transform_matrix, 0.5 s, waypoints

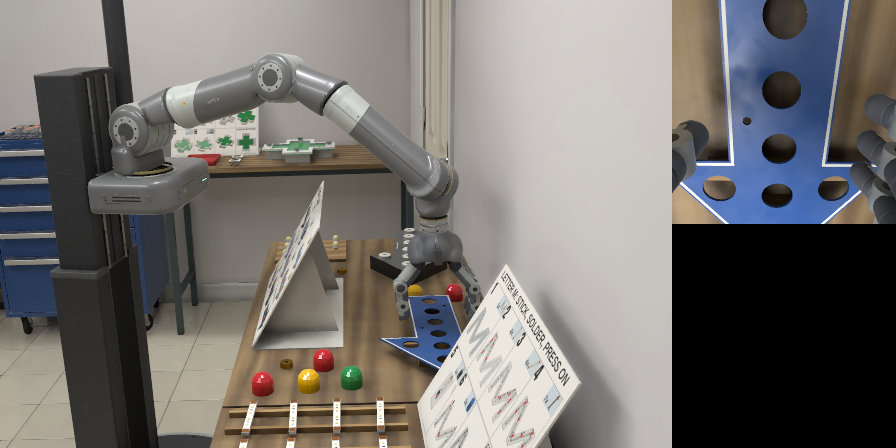R 765 -161 72, 4 3 -100, 98 18 5, 116, tips 0 -71 176, 30 69 178, 0 68 178, -30 68 178. Base. Camera 873 -1678 700, -20 94 -28, 98 20 -3
matrix: -0.185 0.982 0.041 0.765 0.983 0.184 0.030 -0.161 0.022 0.046 -0.999 0.072; gripper: 0.116; thumb: 0.000 -0.071 0.176; index: 0.030 0.069 0.178; middle: 0.000 0.068 0.178; ring: -0.030 0.068 0.178
base: 0.000 0.000 0.000

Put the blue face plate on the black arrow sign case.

matrix: -0.185 0.982 0.047 0.766 0.983 0.183 0.029 -0.161 0.020 0.051 -0.998 0.034; gripper: 0.117; index: 0.030 0.070 0.178; middle: 0.000 0.069 0.178; ring: -0.030 0.069 0.178
